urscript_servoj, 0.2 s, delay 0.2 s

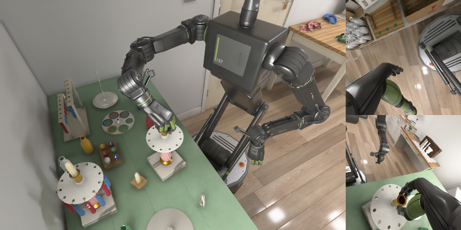R joints 85 15 -74 65 111 -83 -60, 506 13 1025, -1 -1 -100, -34 94 -1, 24, tips 14 26 124, 24 66 126, 7 65 125, -10 40 62, -21 39 56. L joints -32 31 -14 125 15 -102 33, 85 269 698, -78 7 -62, -62 -19 76, 96, tips 15 12 123, 21 -106 124, 4 -106 125, -13 -107 122, -28 -104 102. Torso joints 432. Base. Camera 830 400 1630, -48 -49 -73, -71 70 -1
servoj([1.4820, 0.2613, -1.2900, 1.1389, 1.9420, -1.4560, -1.0455]) # right
rq_move(190) # right
set_thumb([0.014, 0.026, 0.124]) # right
set_index([0.024, 0.066, 0.126]) # right
set_middle([0.007, 0.065, 0.125]) # right
set_ring([-0.010, 0.040, 0.062]) # right
set_little([-0.021, 0.039, 0.056]) # right
servoj([-0.5624, 0.5433, -0.2407, 2.1821, 0.2664, -1.7794, 0.5779]) # left
rq_move(0) # left
set_thumb([0.015, 0.012, 0.123]) # left
set_index([0.021, -0.106, 0.124]) # left
set_middle([0.004, -0.106, 0.125]) # left
set_ring([-0.013, -0.107, 0.122]) # left
set_little([-0.028, -0.104, 0.102]) # left
set_torso([0.432])
set_base([0.000, 0.000, 0.0000])

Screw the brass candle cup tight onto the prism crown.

servoj([1.5402, 0.4523, -1.4187, 1.5475, 1.6432, -1.0870, -0.1737]) # right
rq_move(235) # right
set_thumb([0.017, 0.036, 0.122]) # right
set_index([0.022, 0.059, 0.123]) # right
set_middle([0.006, 0.060, 0.123]) # right
set_ring([-0.010, 0.041, 0.058]) # right
set_little([-0.021, 0.040, 0.053]) # right
servoj([-0.5649, 0.5450, -0.2381, 2.1910, 0.2682, -1.7854, 0.5793]) # left
set_torso([0.430])
set_base([0.000, 0.000, -0.0004])
